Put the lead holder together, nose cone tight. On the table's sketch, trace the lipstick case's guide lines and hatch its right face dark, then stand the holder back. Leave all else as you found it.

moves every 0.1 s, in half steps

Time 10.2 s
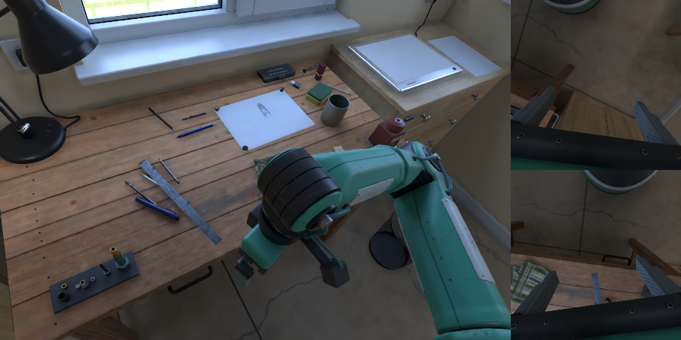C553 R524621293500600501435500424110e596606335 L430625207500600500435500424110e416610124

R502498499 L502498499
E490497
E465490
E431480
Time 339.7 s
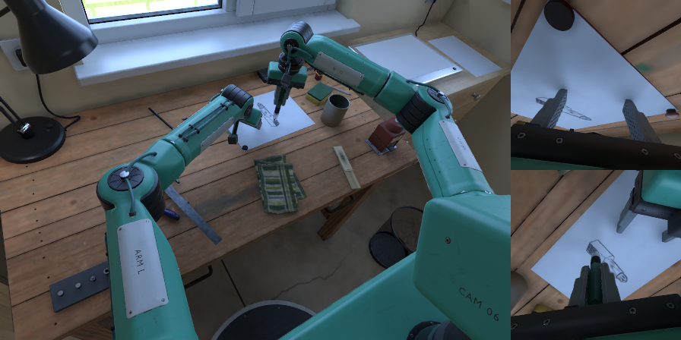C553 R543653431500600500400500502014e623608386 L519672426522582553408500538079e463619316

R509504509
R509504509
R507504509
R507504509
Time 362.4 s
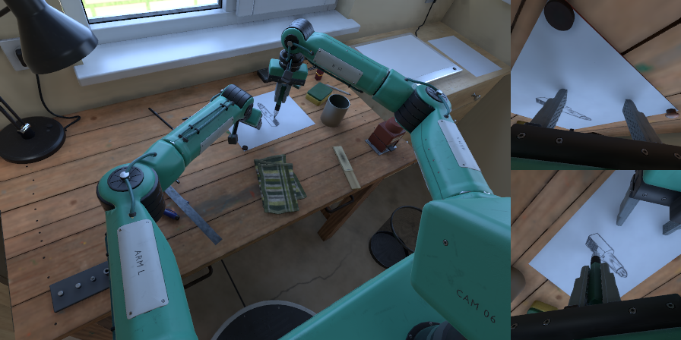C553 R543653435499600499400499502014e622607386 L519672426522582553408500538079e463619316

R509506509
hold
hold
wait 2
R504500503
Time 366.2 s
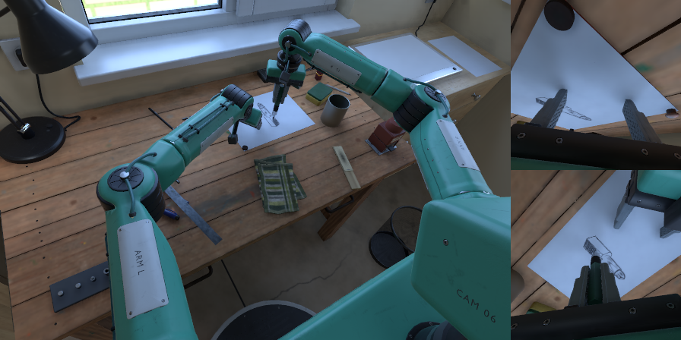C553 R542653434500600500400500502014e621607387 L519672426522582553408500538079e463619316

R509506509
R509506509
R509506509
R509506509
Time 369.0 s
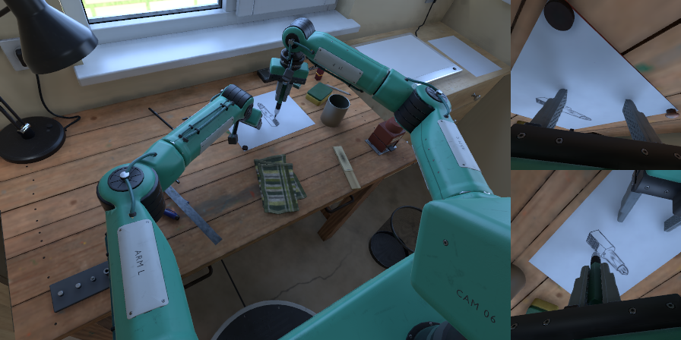C553 R544653436499600499400499502014e622607386 L519672426522582553408500538079e463619316

R500498498
R491496491
R484496483
R484498483
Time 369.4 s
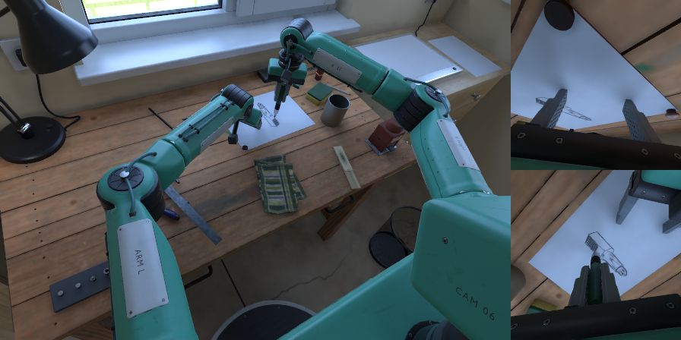C553 R542653435500600500400500502014e621607387 L519672426522582553408500538079e463619316

R488500486
R493504491
R499504496
hold
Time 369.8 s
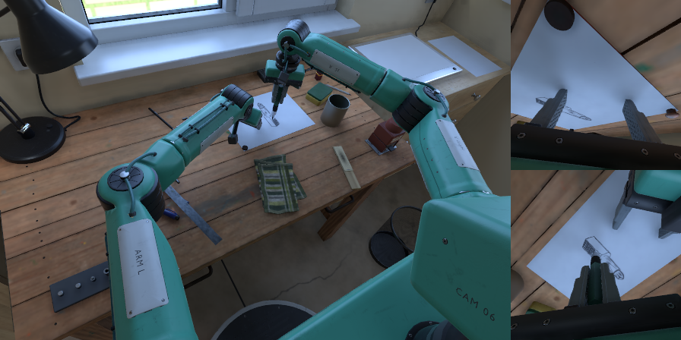C553 R541653433500600501400500502014e621607387 L519672426522582553408500538079e463619316

R502504500
R504504503
R507504507
R509504509
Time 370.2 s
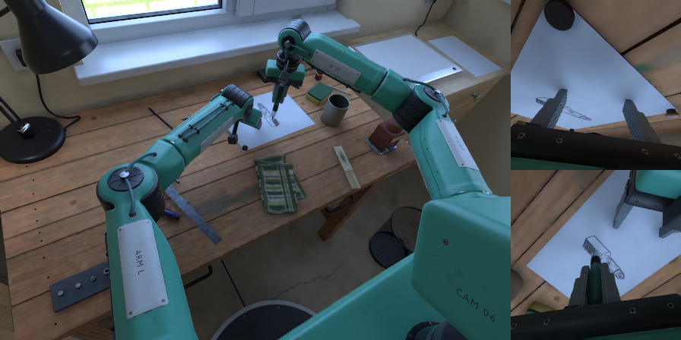C553 R541653434500600500400500502014e621607387 L519672426522582553408500538079e463619316

R509504509
R509506507
R509506509
R509506509
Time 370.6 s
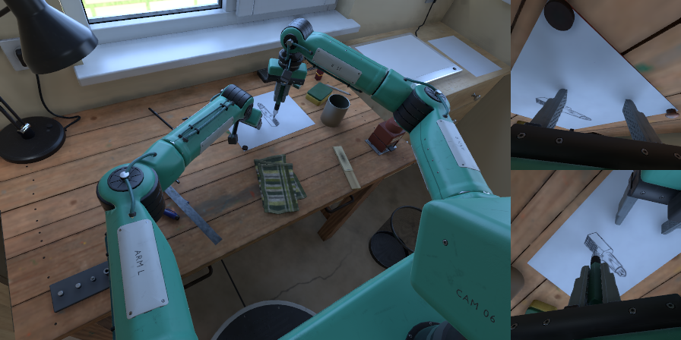C553 R543653436499600500400499502014e621607387 L519672426522582553408500538079e463619316

R509508509
hold
hold
hold
R502502500
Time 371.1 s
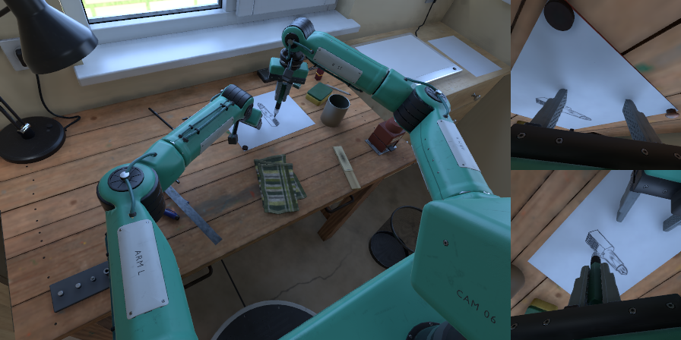C553 R543653436499600499400499502014e622607386 L519672426522582553408500538079e463619316

R500498500
R493496493
R484496483
R485498480
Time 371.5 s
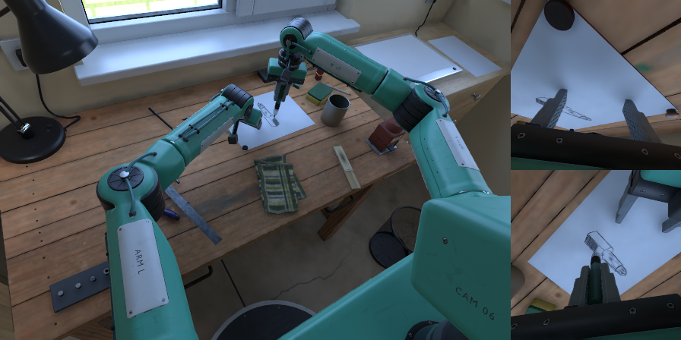C553 R542653435500600500400500502014e621607387 L519672426522582553408500538079e463619316

R490500484
R495504491
R499506496
hold
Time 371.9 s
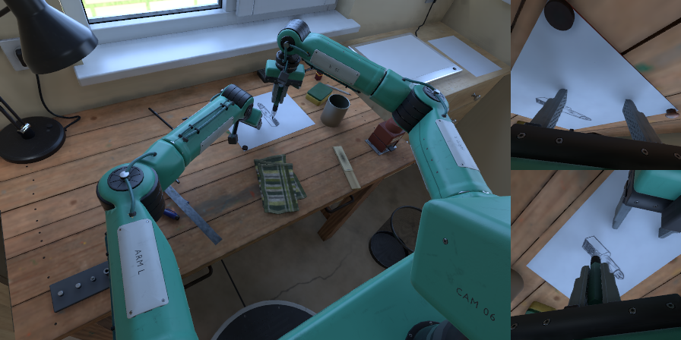C553 R541653433500600501400500502014e621607387 L519672426522582553408500538079e463619316

R502506500
R506506503
R507506507
R509508509
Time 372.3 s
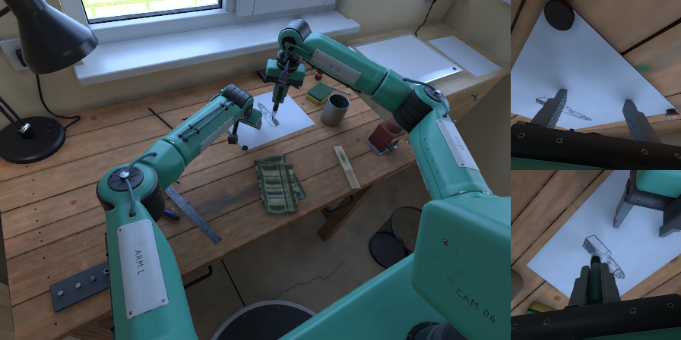C553 R541653434500600500400500502014e621607387 L519672426522582553408500538079e463619316

R509508509
R509508509
R511508510
R511508510
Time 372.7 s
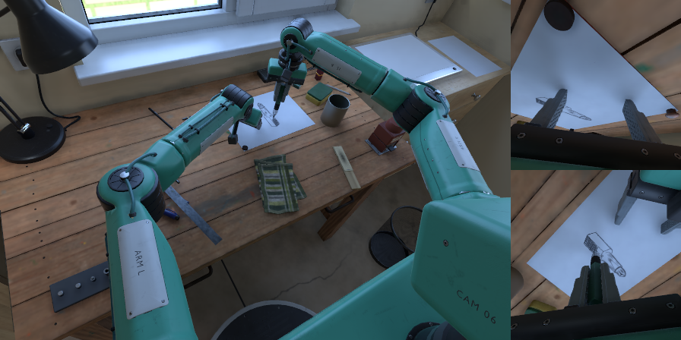C553 R543653436499600499400499502014e621607387 L519672426522582553408500538079e463619316

R511508510
hold
hold
R502502502
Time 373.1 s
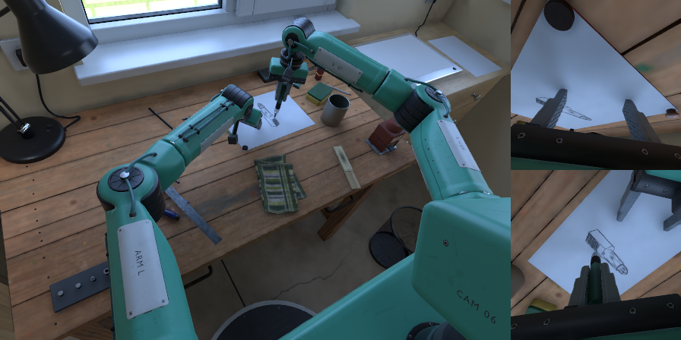C553 R544653437499600499400499502014e622607386 L519672426522582553408500538079e463619316

R500498500
R491498491
R484498483
R485498481
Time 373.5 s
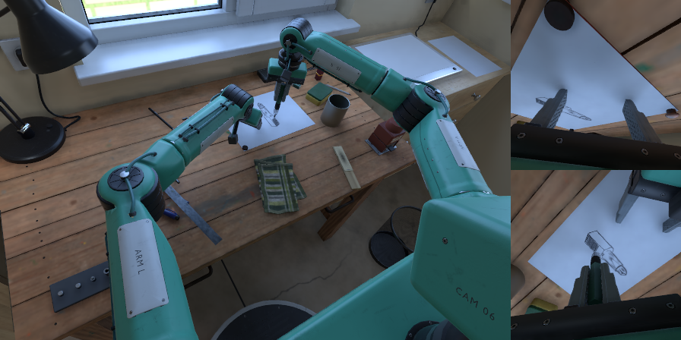C553 R542653435500600500400500502014e621607387 L519672426522582553408500538079e463619316

R490500484
R496502487
R499506494
hold
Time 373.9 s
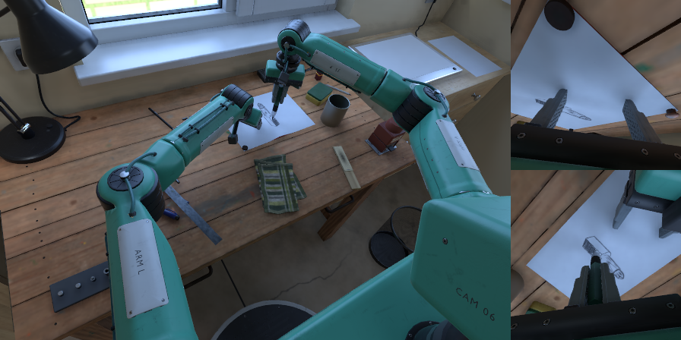C553 R541653433500600501400500502014e621607387 L519672426522582553408500538079e463619316

R502506500
R504506503
R507506507
R509506509
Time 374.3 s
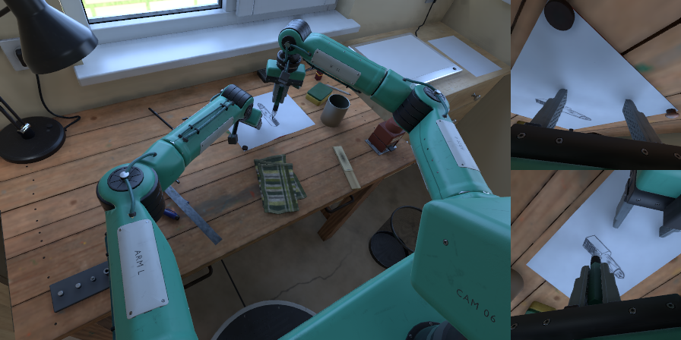C553 R541653434500600500400500502014e621607387 L519672426522582553408500538079e463619316

R509506509
R509506509
R509506509
R509506509
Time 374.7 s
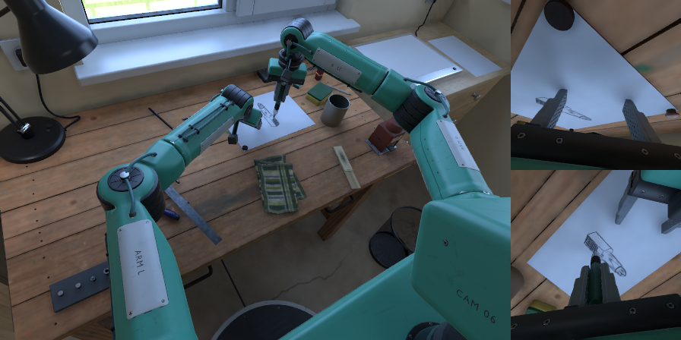C553 R543653436499600499400499502014e621607387 L519672426522582553408500538079e463619316

R509506509
hold
hold
R502502500
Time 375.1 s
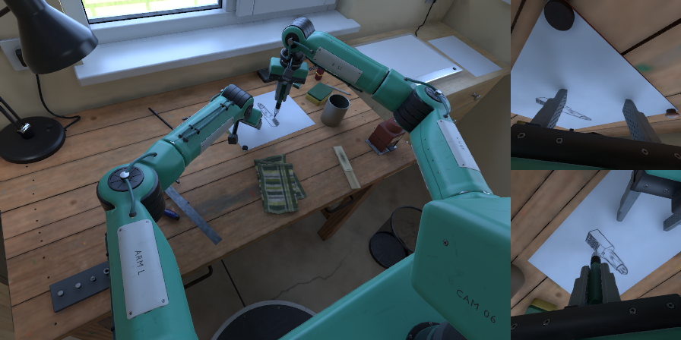C553 R544653437499600499400499502014e622607386 L519672426522582553408500538079e463619316

R500496498
R491496491
R484496483
R485498481
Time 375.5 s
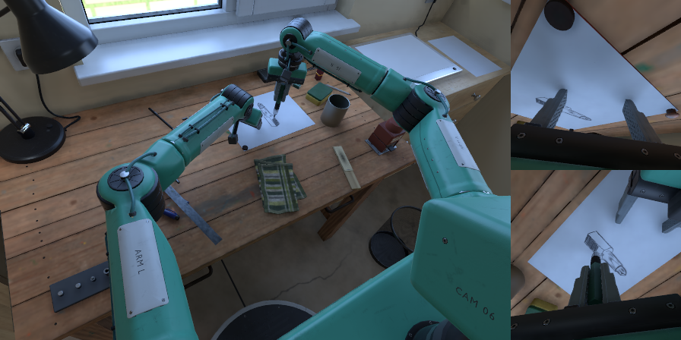C553 R542653435500600500400500502014e621607387 L519672426522582553408500538079e463619316

R490500484
R495504491
R499504496
R500504500
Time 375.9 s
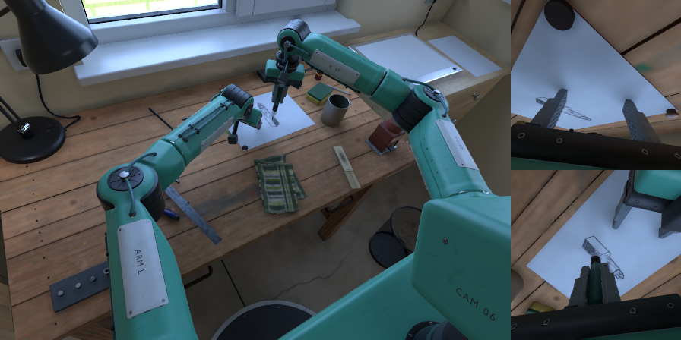C553 R541653433500600501400500502014e621607387 L519672426522582553408500538079e463619316

hold
R503506505
R507506507
R509506509
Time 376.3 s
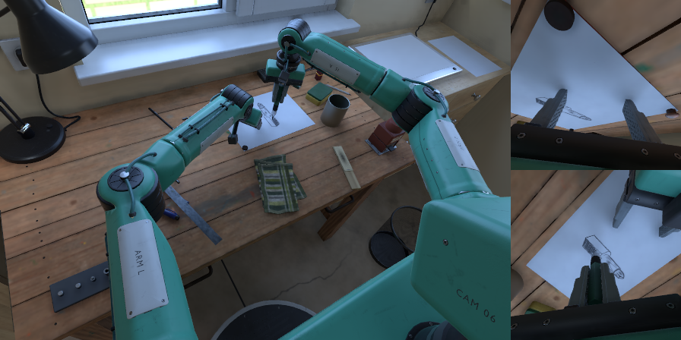C553 R541653434500600500400500502014e621607387 L519672426522582553408500538079e463619316

R509506509
R509506509
R509506509
R508506511
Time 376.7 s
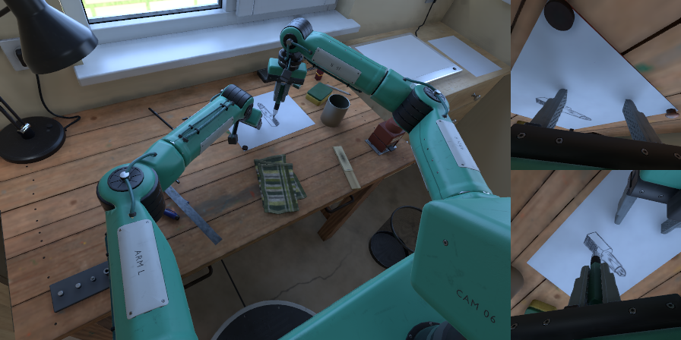C553 R542653436499600499400499502014e621607387 L519672426522582553408500538079e463619316

R508506511
hold
hold
R502500500
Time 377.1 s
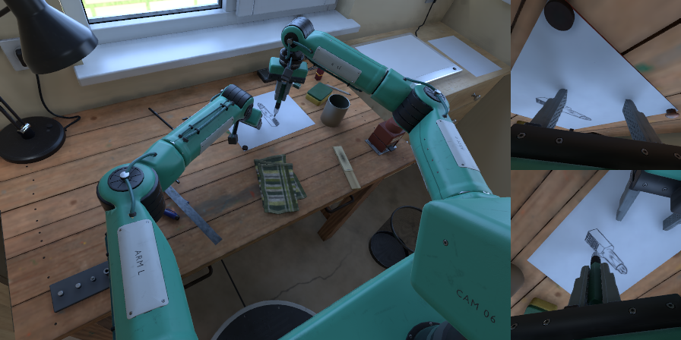C553 R543653437499600499400499502014e621607387 L519672426522582553408500538079e463619316

R500496498
R491496491
R484496483
R485498481
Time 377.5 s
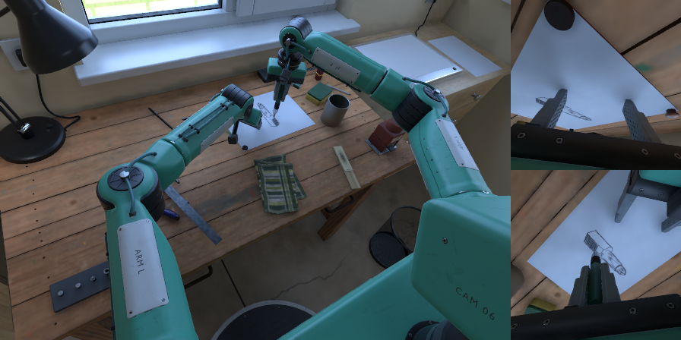C553 R542653436500600500400500502014e620607387 L519672426522582553408500538079e463619316

R492502485
R495504491
R499506496
hold
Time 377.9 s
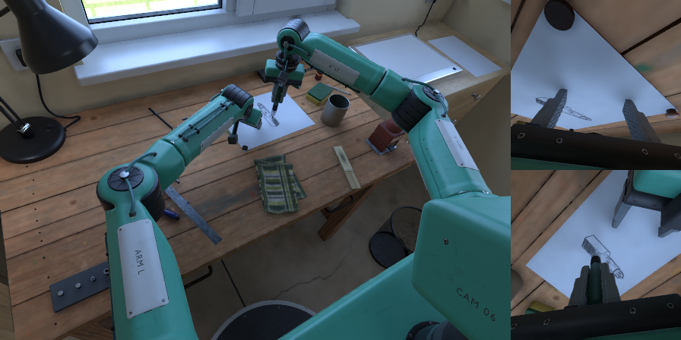C553 R541653434500600501400500502014e620607387 L519672426522582553408500538079e463619316

R502506500
R504508503
R507508507
R509508507
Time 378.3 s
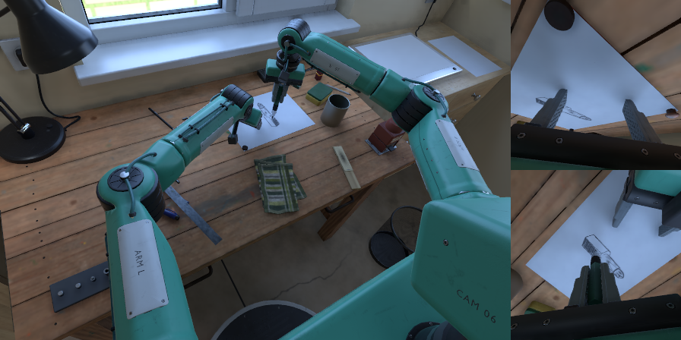C553 R541653434500600500400500502014e620608387 L519672426522582553408500538079e463619316

R511508510
R511508510
R511506510
R511508510
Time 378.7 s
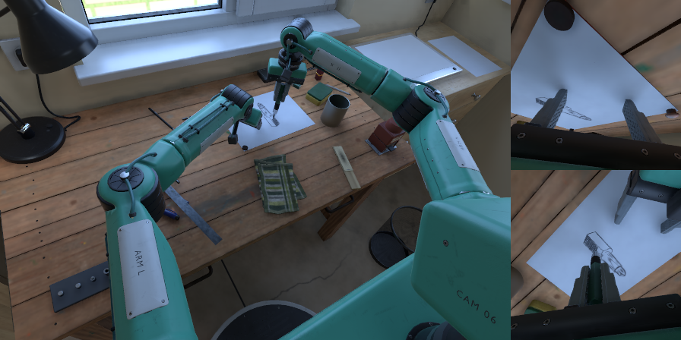C553 R543653436499600499400499502014e621608387 L519672426522582553408500538079e463619316

R511508510
hold
hold
hold
R502502500
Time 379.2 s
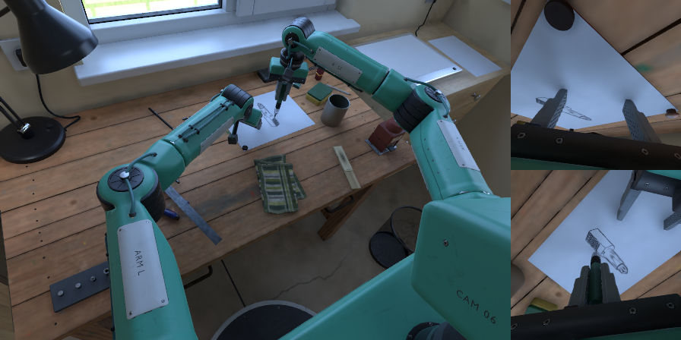C553 R544653437499600500400499502014e621608386 L519672426522582553408500538079e463619316

R498496498
R490496488
R481496477
R485498480
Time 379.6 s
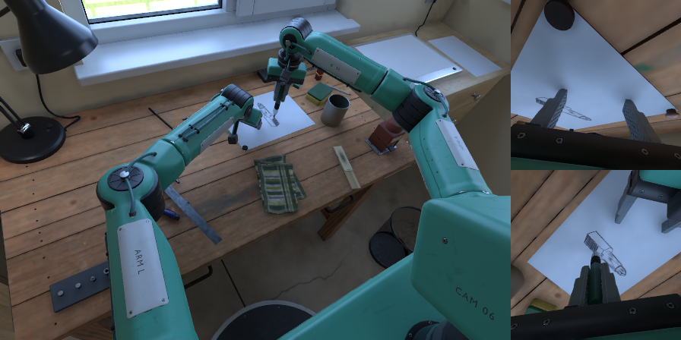C553 R542653435500600500400500502014e621607387 L519672426522582553408500538079e463619316

R492500489
R497502495
R498504498
R500504498
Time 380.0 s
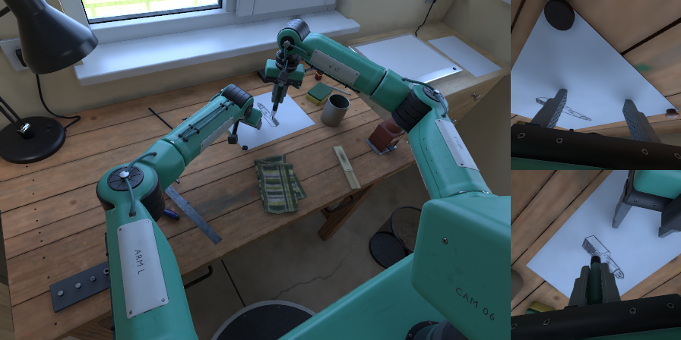C553 R541653434500600501400500502014e620607387 L519672426522582553408500538079e463619316

R502502500
R505502505
R507504507
R509504509
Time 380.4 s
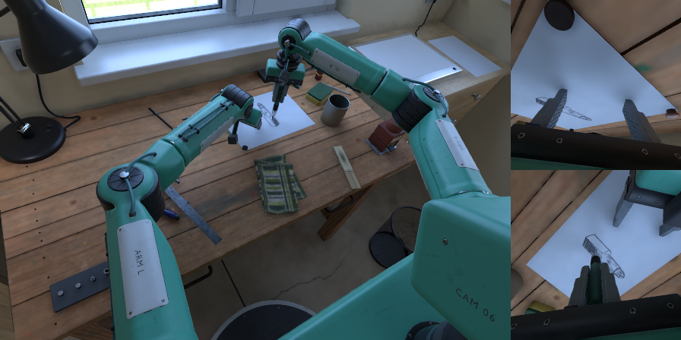C553 R541653435500600500400500502014e621608387 L519672426522582553408500538079e463619316

R509504509
R509504509
R509504509
R509504509
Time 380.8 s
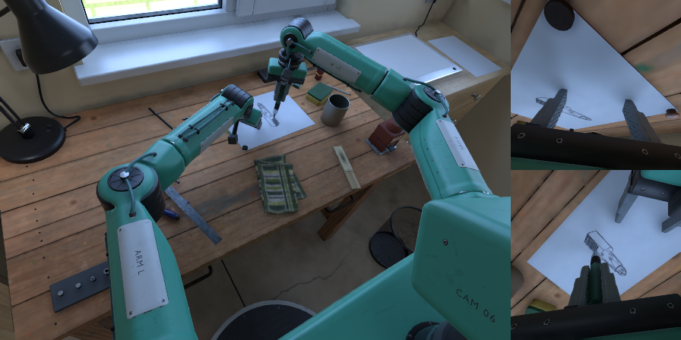C553 R543653436499600500400499502014e621607387 L519672426522582553408500538079e463619316

R507504507
R505504505
hold
R502500500
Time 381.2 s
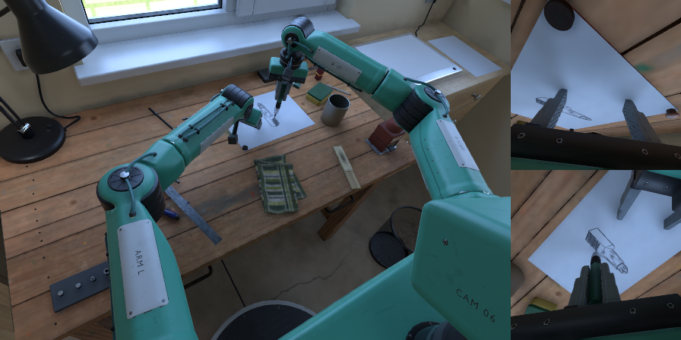C553 R544653437500600500400500502014e621607387 L519672426522582553408500538079e463619316

R498496498
R490494486
R481494477
R483498479
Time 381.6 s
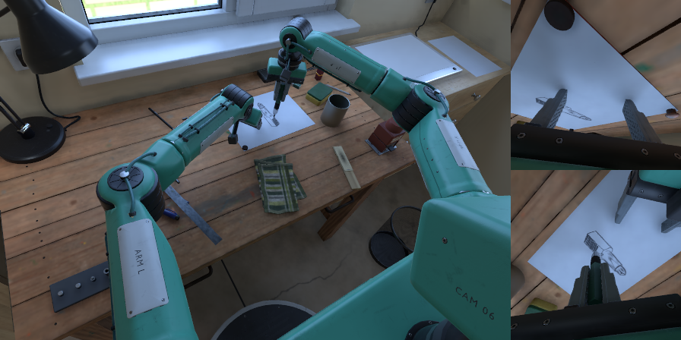C553 R542653435500600500400500502014e621607387 L519672426522582553408500538079e463619316

R492502489
R497504495
R498506498
R500506500
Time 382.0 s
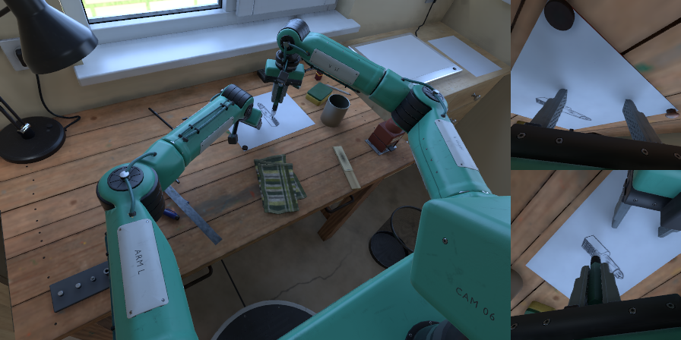C553 R541653434500600500400500502014e620607387 L519672426522582553408500538079e463619316

R502506500
R503506505
R507506507
R507506509
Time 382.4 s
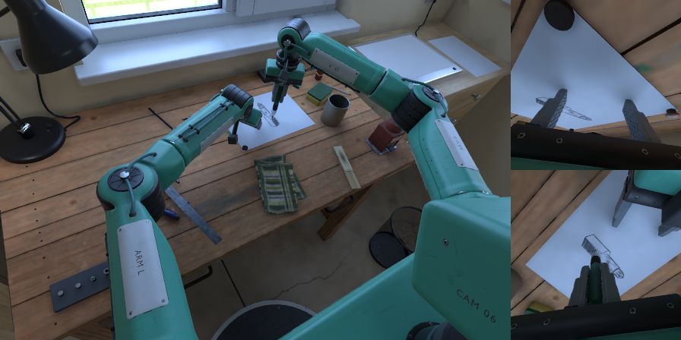C553 R541653435500600499400500502014e620608387 L519672426522582553408500538079e463619316

R509506509
R509506509
R509506509
R509506509
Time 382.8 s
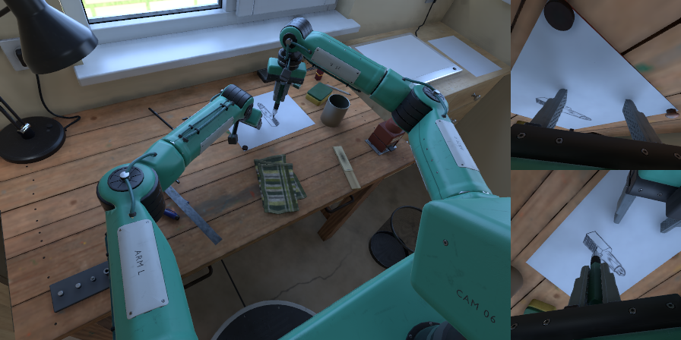C553 R542653436499600499400499502014e620608387 L519672426522582553408500538079e463619316

R509508509
hold
R506506503
R504502503
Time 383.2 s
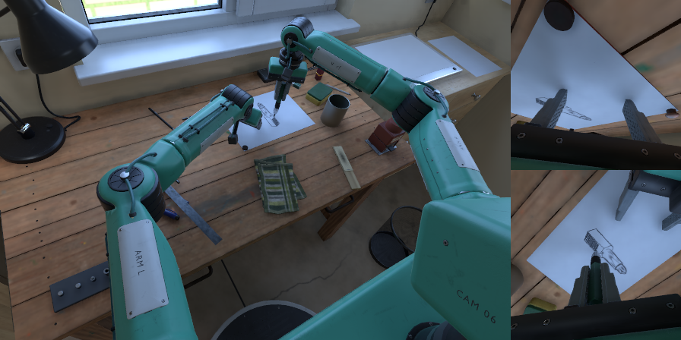C553 R543653437499600499400499502014e621607387 L519672426522582553408500538079e463619316

R502498500
R492496489
R483494479
R485496480
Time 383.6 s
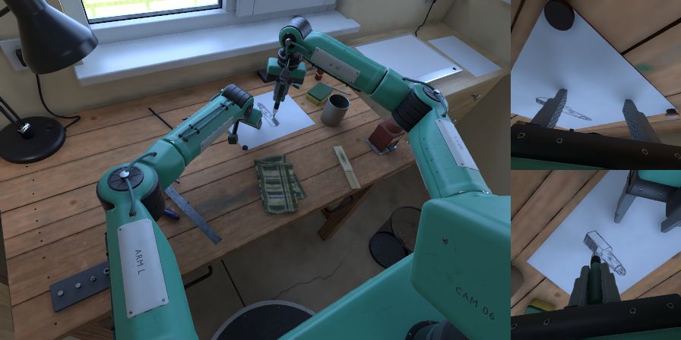C553 R542653435500600500400500502014e620607387 L519672426522582553408500538079e463619316

R492500489
R497504495
R498506498
hold
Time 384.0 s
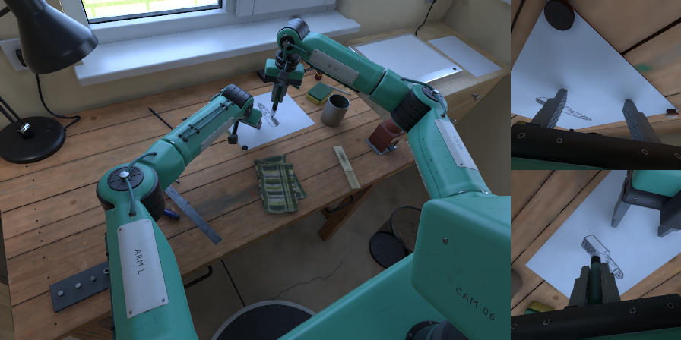C553 R540653434500600500400500502014e620607387 L519672426522582553408500538079e463619316

R502504500
R504504503
R507506507
R509506509
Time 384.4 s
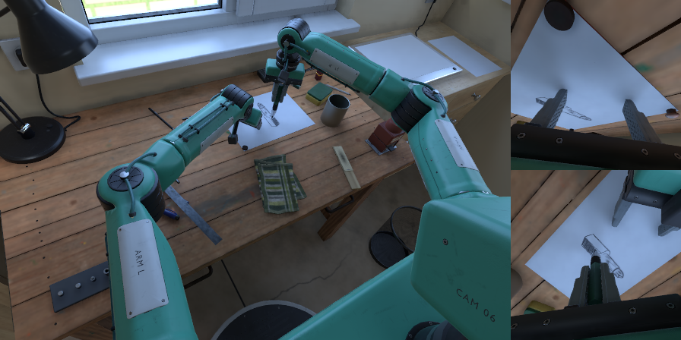C553 R541653435500600500400500502014e620608387 L519672426522582553408500538079e463619316

R509506509
R509506507
R509506509
R509506509
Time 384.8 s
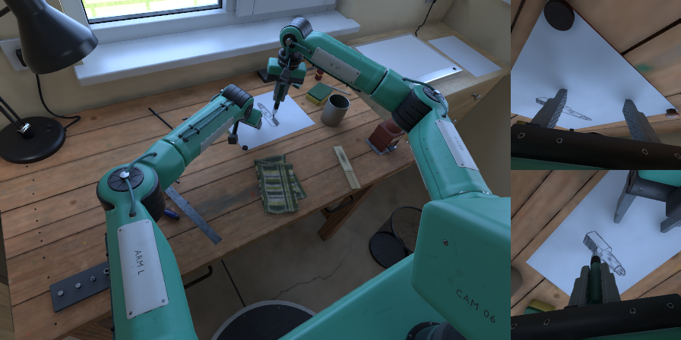C553 R542653436499600499400499502014e620608387 L519672426522582553408500538079e463619316

R509506507
R507506505
hold
R504500503
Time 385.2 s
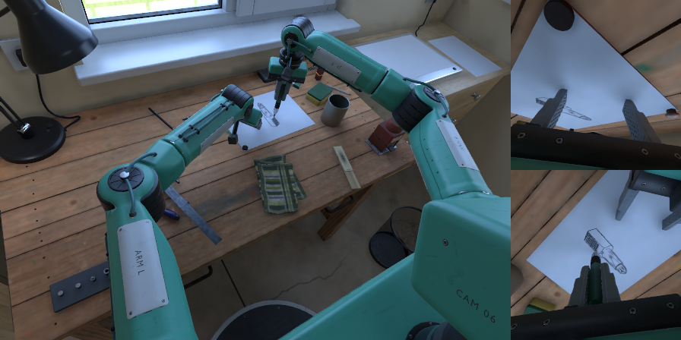C553 R543653437499600499400499502014e621608387 L519672426522582553408500538079e463619316

R500496498
R492494487
R483494477
R485498481
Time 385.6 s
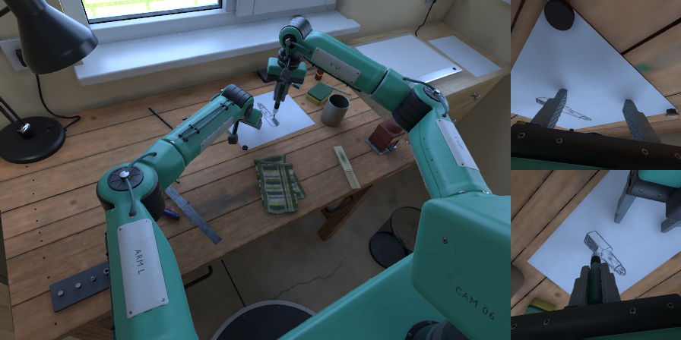C553 R542653435500600500400500502014e620607387 L519672426522582553408500538079e463619316

R491502491
R497504495
R498504498
hold
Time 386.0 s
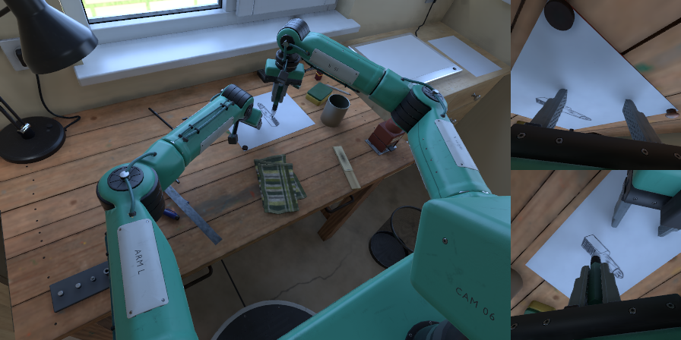C553 R541653434500600500400500502014e620607387 L519672426522582553408500538079e463619316

R500504500
R504506503
R505504507
R507506509
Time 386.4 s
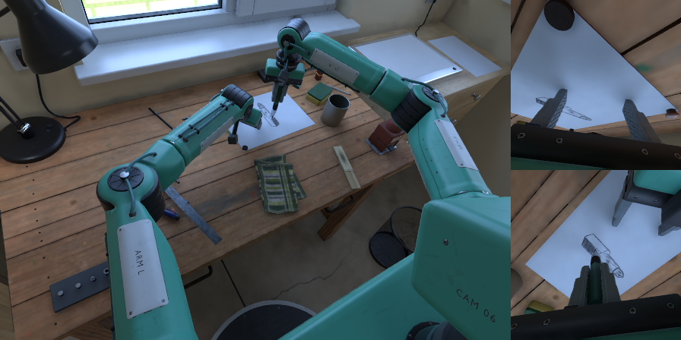C553 R541653435500600500400500502014e620608387 L519672426522582553408500538079e463619316

R507506509
R509506509
R510506512
R511506510
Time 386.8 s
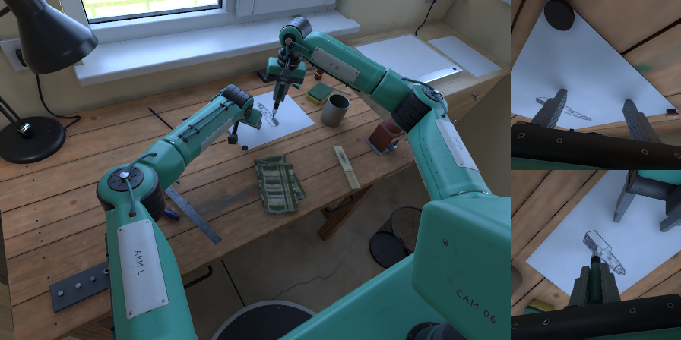C553 R542653437499600499400499502014e620608387 L519672426522582553408500538079e463619316

R509506509
hold
R506506503
hold
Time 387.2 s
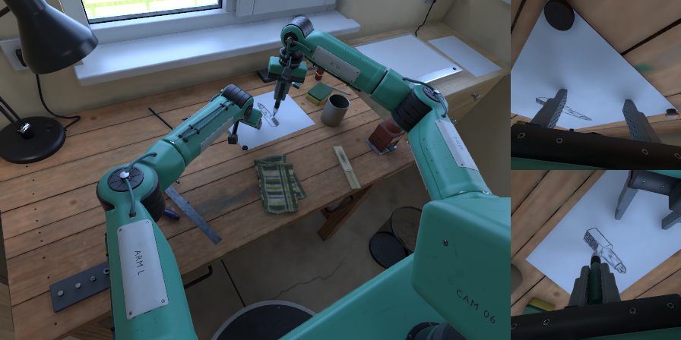C553 R543653438499600499400499502014e620608387 L519672426522582553408500538079e463619316

hold
hold
R502500502
R500496498
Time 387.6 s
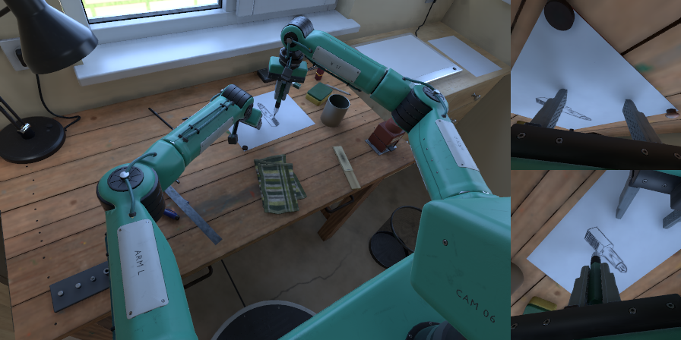C553 R543653438500600500400500502014e620607387 L519672426522582553408500538079e463619316

R490496486
R484496475
R485496480
R494498489
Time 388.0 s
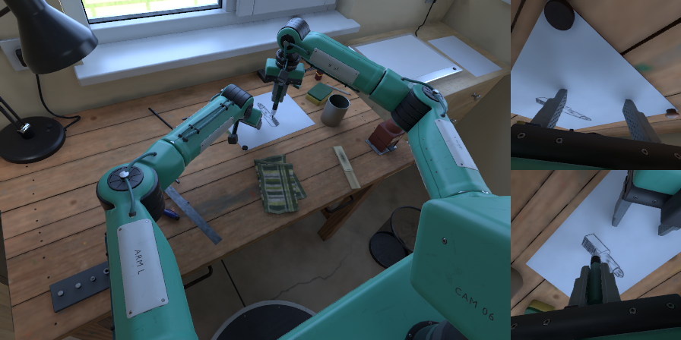C553 R541653435500600500400500502014e620607387 L519672426522582553408500538079e463619316

R499502496
R498506498
R500504500
hold
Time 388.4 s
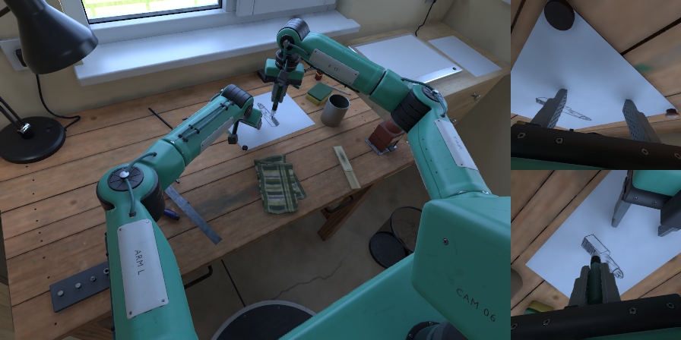C553 R541653434500600500400500502014e620608387 L519672426522582553408500538079e463619316

R503504505
R507506507
R507506509
R509506509
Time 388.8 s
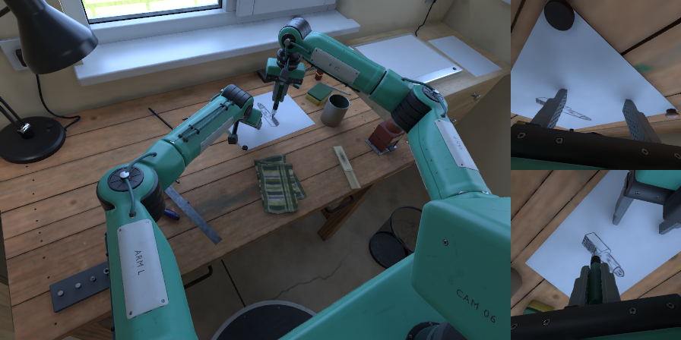C553 R541653436499600499400499502014e620608387 L519672426522582553408500538079e463619316

R509506509
R509506509
R509506509
R509506509
